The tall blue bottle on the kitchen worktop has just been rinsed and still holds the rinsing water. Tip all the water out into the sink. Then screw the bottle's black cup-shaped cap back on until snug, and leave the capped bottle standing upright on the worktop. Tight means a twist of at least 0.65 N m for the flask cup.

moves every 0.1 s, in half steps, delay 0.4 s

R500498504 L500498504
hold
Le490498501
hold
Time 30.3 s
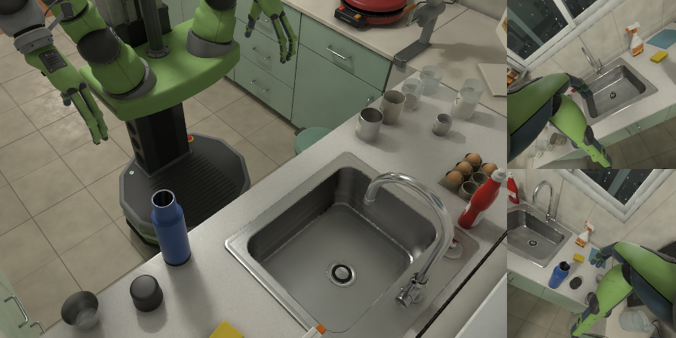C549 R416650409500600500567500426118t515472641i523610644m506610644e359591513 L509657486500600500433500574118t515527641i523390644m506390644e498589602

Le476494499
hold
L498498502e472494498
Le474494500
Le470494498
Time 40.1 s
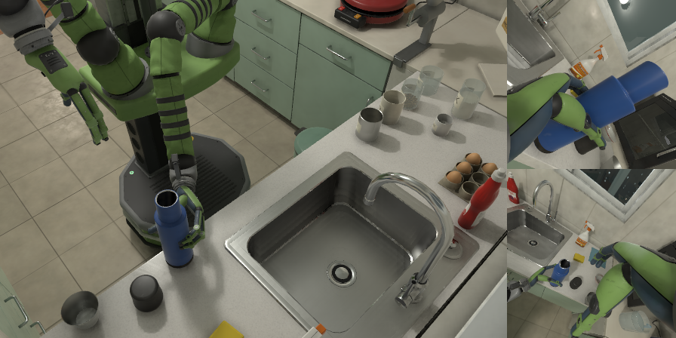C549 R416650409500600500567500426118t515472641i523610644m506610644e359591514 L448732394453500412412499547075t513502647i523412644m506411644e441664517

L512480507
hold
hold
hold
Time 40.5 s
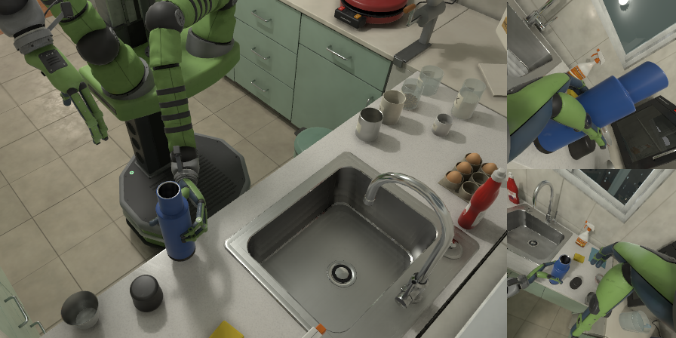C549 R416650409500600500567500426118t515472641i523610644m506610644e359591514 L451725395453500412412499547074t514501647i523412644m506411644e442658519

hold
L504494504500498498500
L508494506
L518492507500496498500
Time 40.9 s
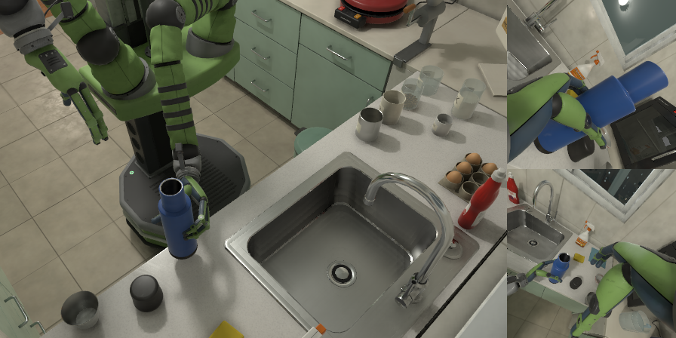C549 R416650409500600500567500426118t515472641i523610644m506610644e359591514 L452724396453500412412499547074t514501647i523412644m506411644e442658519

L529490510500496500500
L545490513500492500500
L557490519500490500500t504472502
L571490522500488500500e518490497
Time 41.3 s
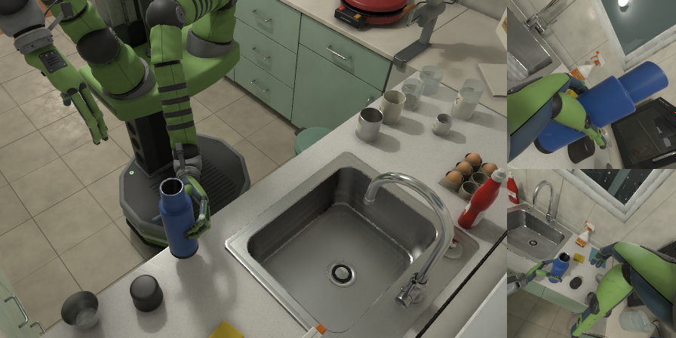C549 R416650409500600500567500426118t515472641i523610644m506610644e359591514 L453724396454500411411500546074t514501647i523412644m506411644e442657519

L583488521500488500500e522488497
L595488522500486500500e528488496
L605486522500484500500e534488494
L612490523500482500500
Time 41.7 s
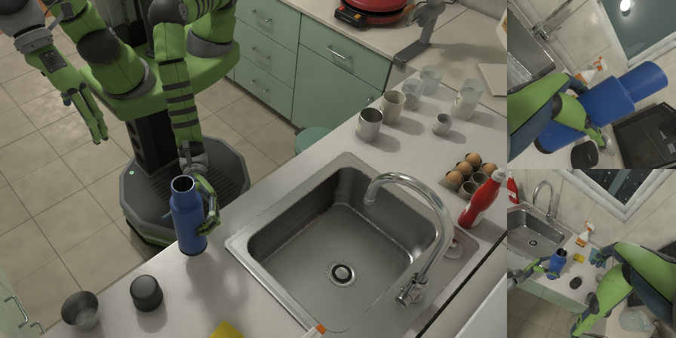C549 R416650409500600500567500426118t515472641i523610644m506610644e359591514 L461723398458500409409500542076t515503646i523412644m506411644e445655519

L614490525500482498500
L614492527500482498500
L618494527500482498500e542496494
L618494527500482500500e544500491
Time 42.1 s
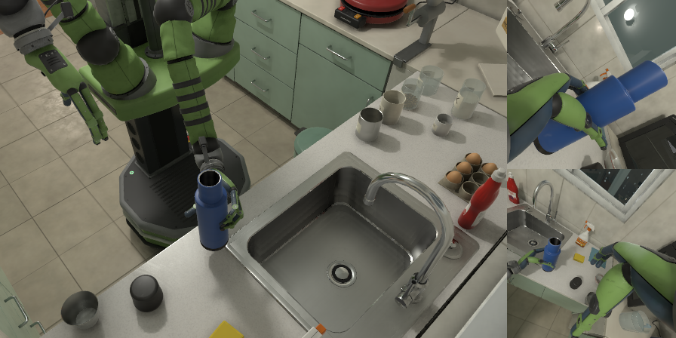C549 R416650409500600500567500426118t515472641i523610644m506610644e359591514 L477722400466500406406499534076t515503646i523412644m506411644e450653518

L620498527500482500500t502471503m500516497e544504491
L618498529500482500500e544502493
L618498531500482498500
L616500535502482494500
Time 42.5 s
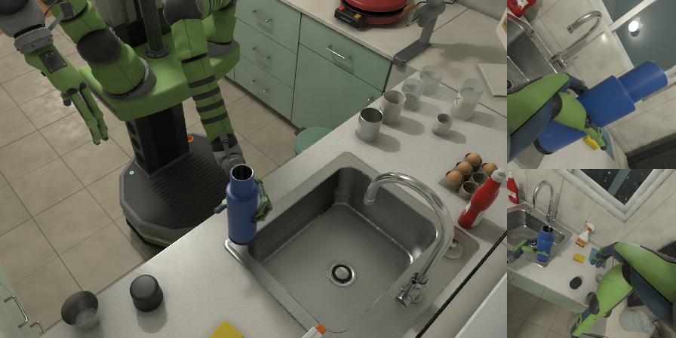C549 R416650409500600500567500426118t515472641i523610644m506610644e358591514 L496721404475501403403500525076t515503646i523412644m506411644e457652517

L616500537505482490500
L613500541509482483500e532504496
L607502546513482479500e522506497
L601502548516482473500e512510495
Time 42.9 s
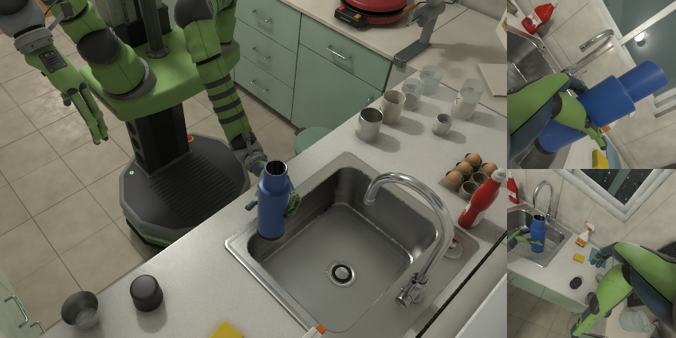C549 R416650409500600500567500426118t515472641i523610644m506610644e358591514 L515722408485501401401501515076t515503646i523412644m506412644e464652516

L593504551520482471500e510510495
L585502547522484469500e504510496
L577502546524486469500e500512496
L567504542524488471500
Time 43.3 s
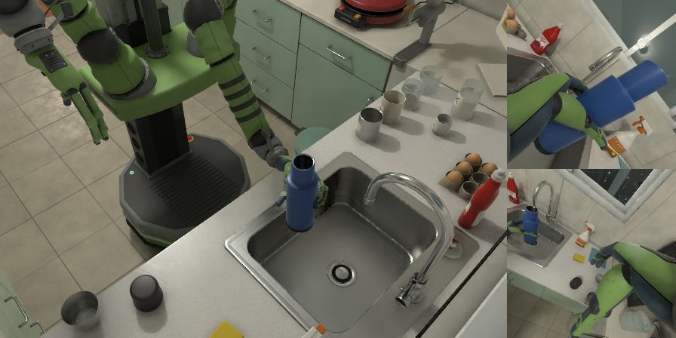C549 R416650409500600500567500426118t515472641i523610644m506610644e358591514 L533723414495508400401510506076t515503646i523412644m506412644e469653515

L557504541522488473500
L546502537521490475500
L538502534521492475500
L530502528521494475500
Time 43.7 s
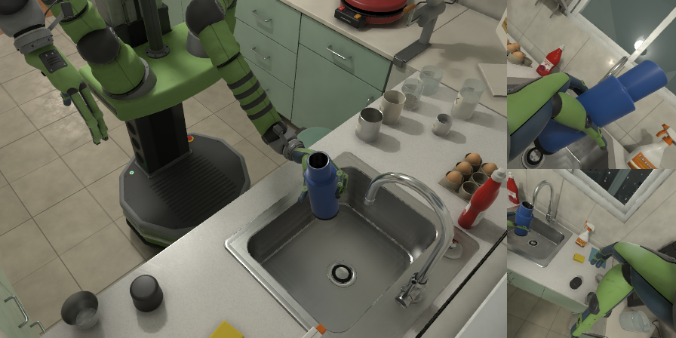C549 R416650409500600500567500426118t515472641i523610644m506610644e358591514 L547725421505520402403526501076t515503646i523412644m506412644e469654514

L523504523521496477500
L517504519521498477500e482520495
L515504519521500477500
L515504519521500475500
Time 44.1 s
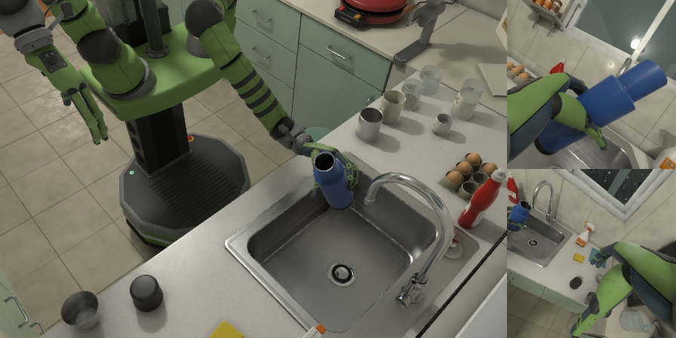C549 R416650409500600500567500426118t515472641i523610644m506610644e358591514 L554726426513530405408539500076t515503646i523412644m506412644e468656514

L515504517521500475500
L517506517521500475500t501472503
L515508515521500477500
L515506515521500477500
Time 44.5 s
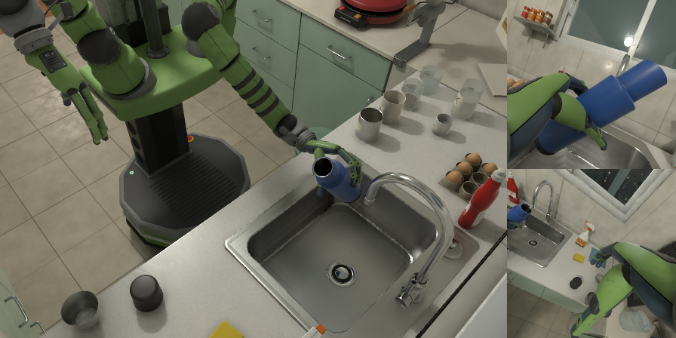C549 R416650409500600500567500426118t515472641i523610644m506610644e358591514 L557728429518538409414551505076t515503646i523412644m506412644e465658514

L513508515521500477500e482526495
L513504515521500477500
L511504513521500477500
L509502512521500477500
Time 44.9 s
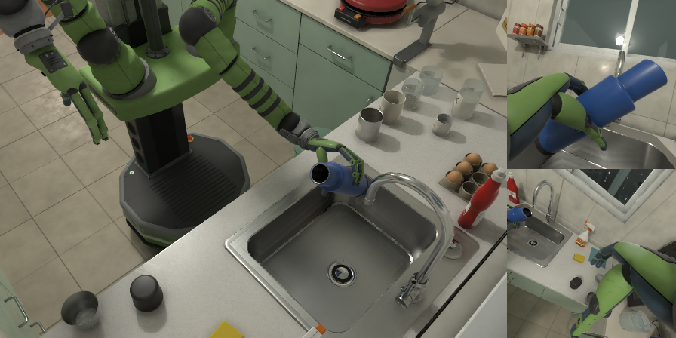C549 R416650409500600500567500426118t515472641i523610644m506610644e358591514 L560730431523545414421561511076t515504646i523412644m506412644e464661513

L509500510519500477500
L507500510519500479500
L509500512517500481500
L507500510517500481500
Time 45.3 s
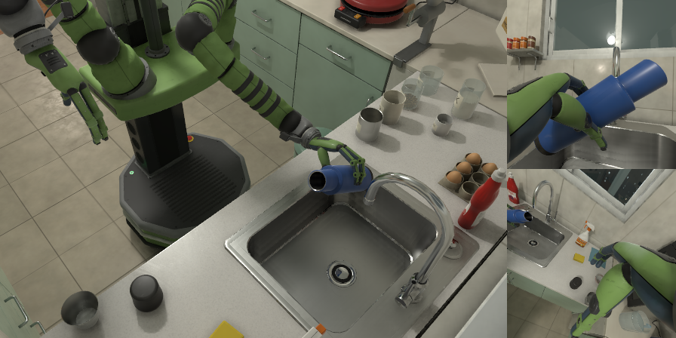C549 R416650409500600500567500426118t515472641i523610644m506610644e358591514 L562732433529552419429568518076t515504646i523412644m506412644e461665512

L507500510515500481500
L504498508511500485500e486520499
Le488512501
hold
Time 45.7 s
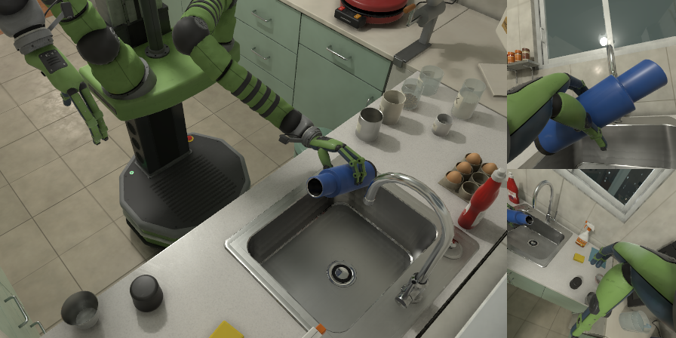C549 R416650409500600500567500426118t515472641i523610644m506610644e358591514 L564733434535556425437574525076t515504646i523413644m506412644e459668512

hold
hold
hold
L502496504504500496500
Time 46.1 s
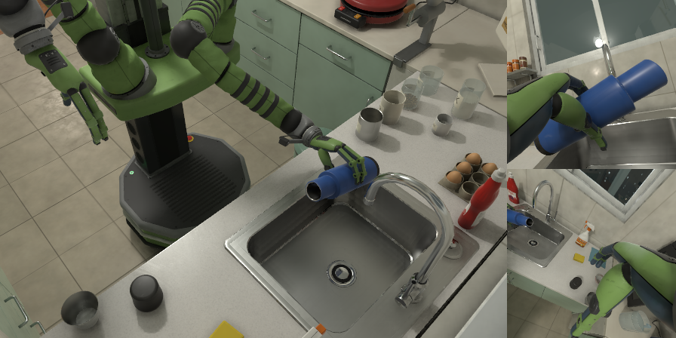C549 R416650409500600500567500426118t515472641i523610644m506610644e358592514 L564733435539557427442576529076t515504646i523413644m506412644e457670512

L504496506508500494500
L504498506509500489500
L502498506511500489500
L502500506511500487500
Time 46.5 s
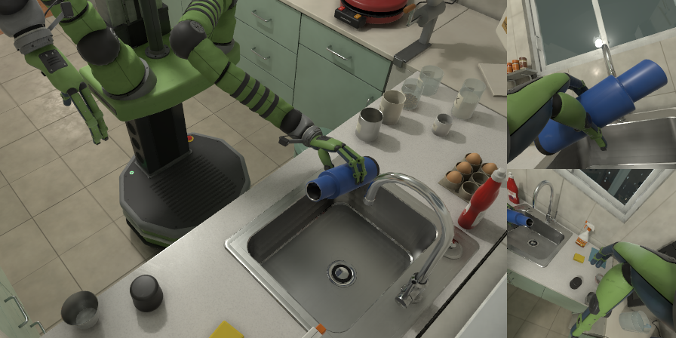C549 R416650409500600500567500426118t515472641i523610644m506610644e358592514 L564733435539557427442576529076t515504646i523413644m506412644e457670512

L502498506511500487500
L502498508511500487500
L502496508509500487500
L502498506509500487500
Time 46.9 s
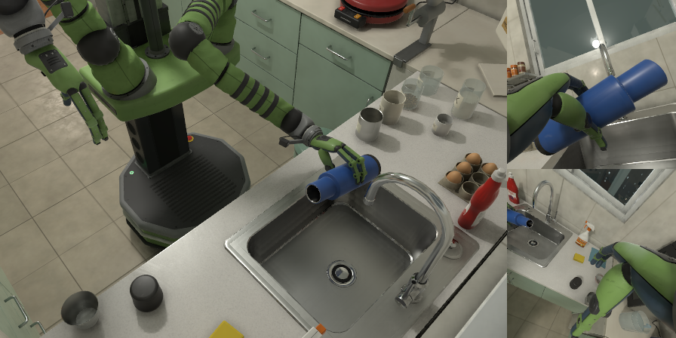C549 R416650409500600500567500426118t515472641i523610644m506610644e358592514 L565733436542559431447578533076t515504646i523413644m506412644e456672512

L502498506509500487500
L500496504511500487500
L500494506511500487500e486516501
L500496506511500487500
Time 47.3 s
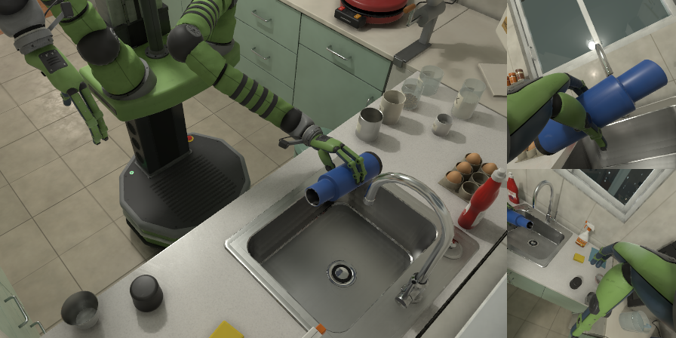C549 R416650409500600500567500426118t515472641i523610644m506610644e358592514 L566734437546559434452579538076t515504646i523413644m506412644e454674512

L502498506511500487500
L502498504511500489500
L500496504509500487500
L500494504509500487500
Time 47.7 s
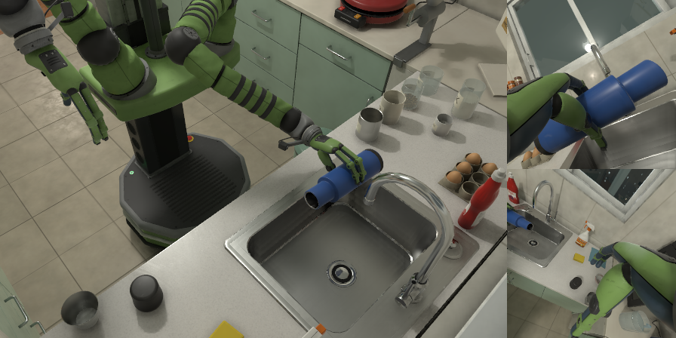C549 R416650409500600500567500426118t515472641i523610644m506610644e358592514 L566734437550560437458580543076t515504646i523413644m506412644e452676512

L498494504509500487500
L500494502511500487500
L498492502511500489500
L498492502511500489500
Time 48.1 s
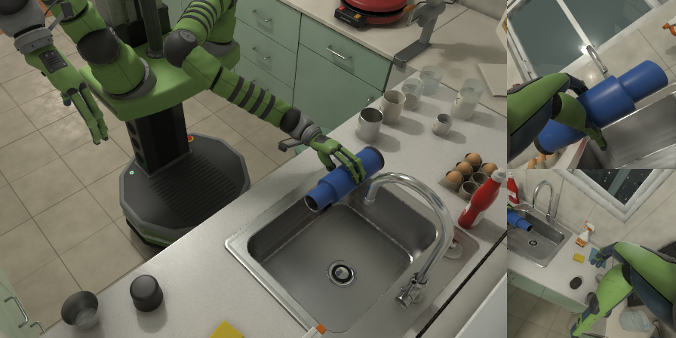C549 R416650409500600500567500426118t515472641i523610644m506610644e358591514 L567734437554560441463580547076t515504646i523413644m506412644e451678512

L498490502509500489500
hold
hold
hold
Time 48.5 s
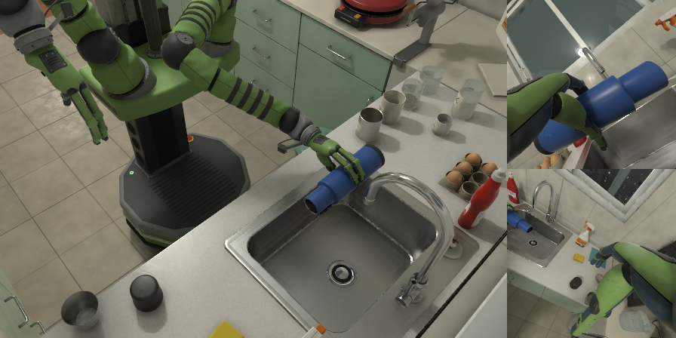C549 R416650409500600500567500426118t515472641i523610644m506610644e358591514 L567733437558560445468579552076t515504646i523413644m506412644e449680513

hold
hold
hold
hold
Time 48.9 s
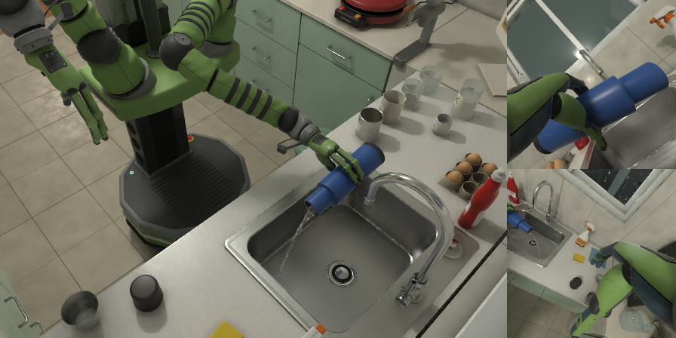C549 R416650409500600500567500426118t515472641i523610644m506610644e358591514 L567733437560559446471579554076t515504646i523413644m506412644e448681513

hold
L500494502504500496500
L498492502508500492500
L498490500509500487500
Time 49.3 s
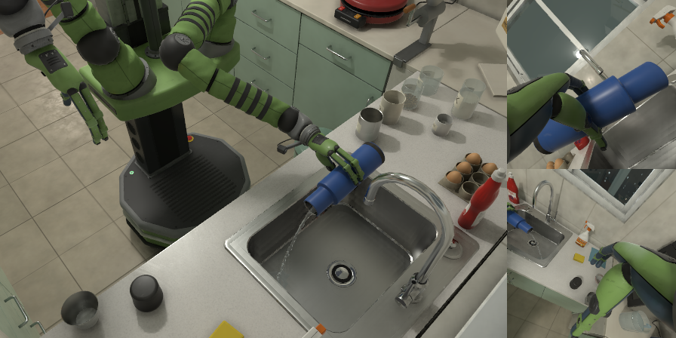C549 R416650409500600500567500426118t515472641i523610644m506610644e358591514 L567733437560559446471579554076t515504646i523413644m506412644e448681513

L498490500511500487500e490504503
L498490500511500485500e492496502
L498490500513500485500e494490502
L496488500513500485500
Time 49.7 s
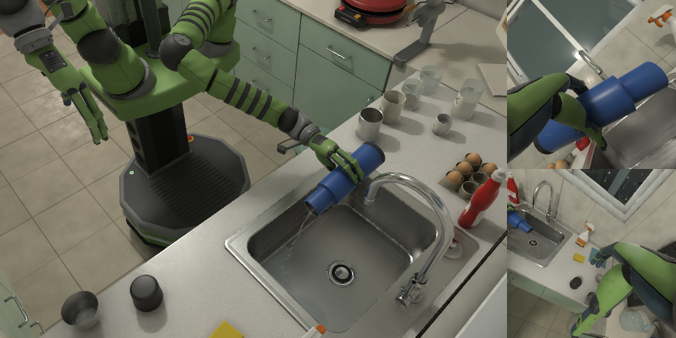C549 R416650409500600500567500426118t515472641i523610644m506610644e358591514 L567733437562559448473578557076t515504646i523413644m506412644e447682513

L496486500513500485500
L496484500515500483500e490502503
L496486502515500483500e490502503
L496486500517500481500e492494502
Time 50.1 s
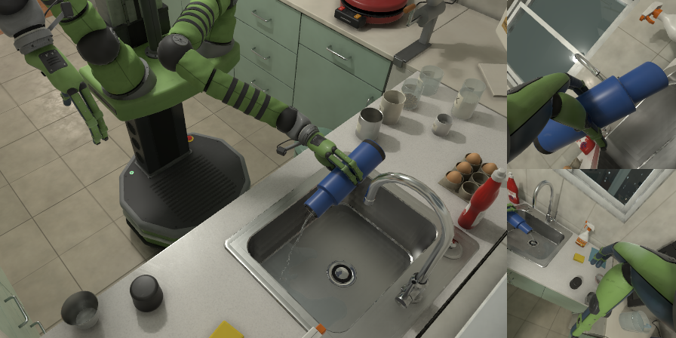C549 R416650409500600500567500426118t515472641i523610644m506610644e358592514 L567731437567557452480576562076t515504646i523413644m506412644e446681513

L496486500517500479500e492496502
L494484498519500479500
L492486498521500477500e484502505
L492484496521500477500e486496505
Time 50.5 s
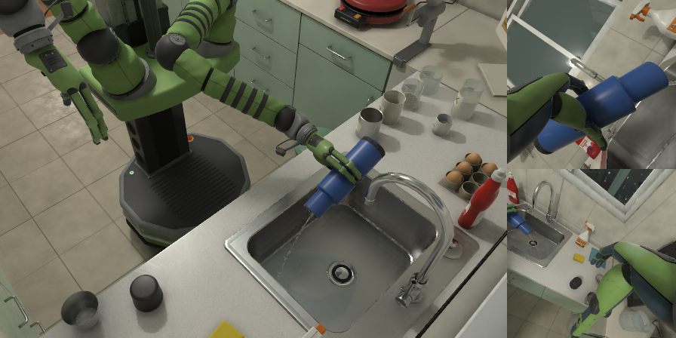C549 R416650409500600500567500426118t515472641i523610644m506610644e358591514 L567730437572554457487572568076t515504646i523413644m506412644e444682514

L490484497523500475500e484504505
L490482495523500475500e486496505
L490482493524500473500e486498505
L487482491524500473500t500473503i499528495m499515497e486500505
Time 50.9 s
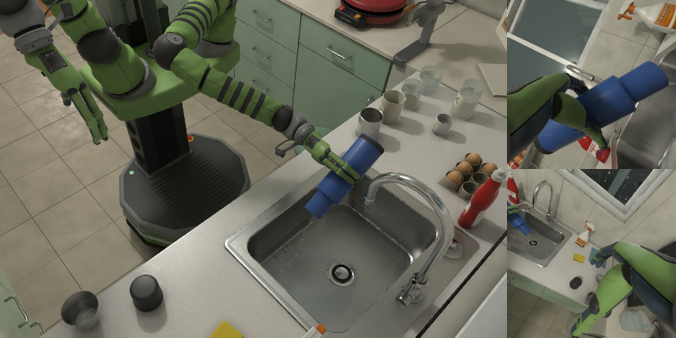C549 R416650409500600500567500426118t515472641i523610644m506610644e358591514 L566728437578549462495565575076t515504646i523413644m506412644e442681514

L487482489524500473500e486502505
L485482489524500473500e486500505
L485482489524500473500e488494505
L483484489522500473500e488494505
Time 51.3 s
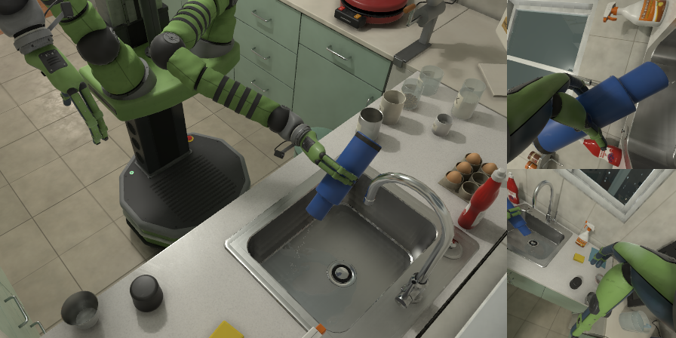C549 R416650409500600500567500426118t515472641i523610644m506610644e358592514 L565725436585542468504555583076t515504646i523413644m506412644e440681515

L483486489523500475500e486506505
L483486491519500477500e486508505
L483488491519500479500e486510505
L486488493515500483500e492504502
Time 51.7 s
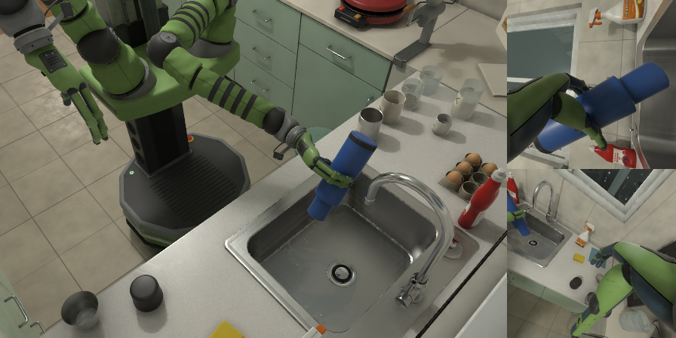C549 R416650409500600500567500426118t515472641i523610644m506610644e358592514 L563722434591532473512542590077t515504646i524413644m506412644e438681516

L488488493513500485500e494498502
L492490494509500489500
L496494498508500492500
L498494500
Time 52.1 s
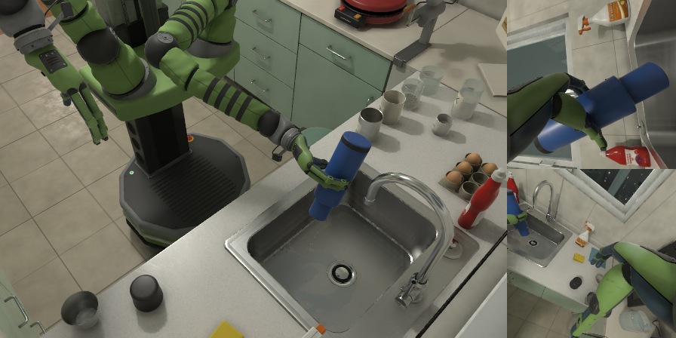C549 R416650409500600500567500426118t515472641i523610644m506610644e358591514 L561720432594523476516531594077t515504646i524413644m506412644e436683517

hold
hold
hold
hold
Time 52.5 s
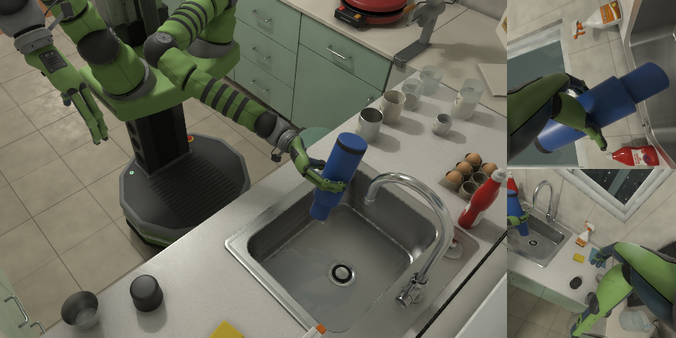C549 R416650409500600500567500426118t515472641i523610644m506610644e358592514 L560719431596519477518525595077t515504646i524413644m506412644e436683517

hold
Lt502473503
hold
hold
